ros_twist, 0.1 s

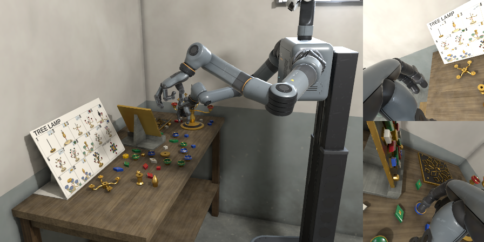R 611 -283 148, 3 6 -100, 68 -74 -3, 29, tips 17 15 123, 26 77 125, 6 44 75, -13 40 66. L 620 295 426, 3 -1 -100, -96 -27 -2, 58, tips 17 -10 123, 27 -84 124, 6 -84 124, -13 -40 66. Base. Camera 476 1567 810, 8 -94 -34, -100 -7 -2

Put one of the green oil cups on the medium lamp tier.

right_twist: {linear: {x: -0.019, y: 0.102, z: -0.175}, angular: {x: -0.15, y: 0.09, z: -0.07}}
right_gripper: {position: 0.029}
right_thumb: {thumb_x: 0.000, thumb_y: 0.000, thumb_z: 0.000}
right_index: {index_x: 0.000, index_y: 0.000, index_z: 0.000}
right_middle: {middle_x: 0.000, middle_y: 0.000, middle_z: 0.000}
right_ring: {ring_x: 0.000, ring_y: 0.000, ring_z: 0.000}
left_twist: {linear: {x: 0.000, y: 0.000, z: 0.000}, angular: {x: 0.00, y: 0.00, z: 0.00}}
left_gripper: {position: 0.058}
left_thumb: {thumb_x: 0.000, thumb_y: 0.000, thumb_z: 0.000}
left_index: {index_x: 0.000, index_y: 0.000, index_z: 0.000}
left_middle: {middle_x: 0.000, middle_y: 0.000, middle_z: 0.000}
left_ring: {ring_x: 0.000, ring_y: 0.000, ring_z: 0.000}
cmd_vel: {linear: {x: 0.000, y: 0.000}, angular: {z: 0.00}}
